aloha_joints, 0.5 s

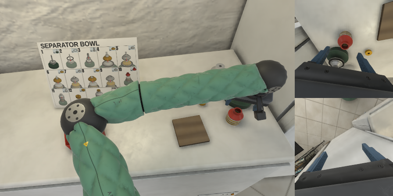R joints 95 51 -66 109 -77 115 -118, 692 -262 239, 0 0 -100, 0 100 0, 110. L joints 103 45 -91 115 87 -87 65, 735 140 101, 26 -2 -97, 9 100 0, 86. Torso joints 505. Camera 285 348 662, 59 21 -78, 24 -97 -8
[1.793, 0.792, -1.589, 2.011, 1.524, -1.516, 1.129, 0.78, 1.661, 0.882, -1.146, 1.897, -1.349, 2.013, -2.066, 1.00, 0.505]

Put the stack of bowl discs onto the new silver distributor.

[1.763, 0.798, -1.618, 2.025, 1.484, -1.481, 1.141, 0.78, 1.661, 0.882, -1.146, 1.896, -1.349, 2.013, -2.066, 1.00, 0.505]
